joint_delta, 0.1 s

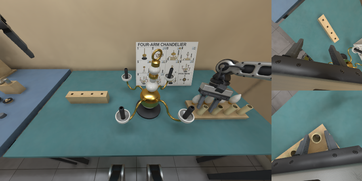R joints 102 62 -123 89 -67 84 43, 382 -354 79, -36 15 -92, 40 92 0, 43. L joints 134 73 -99 112 -76 110 -101, 365 353 356, 20 8 -98, 64 -77 7, 76. Torso joints 363. Base. Head 0 46. Camera 121 0 477, 70 0 -72, 0 -100 0

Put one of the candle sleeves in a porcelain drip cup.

R490499499501496487500500 B500500500 E501499
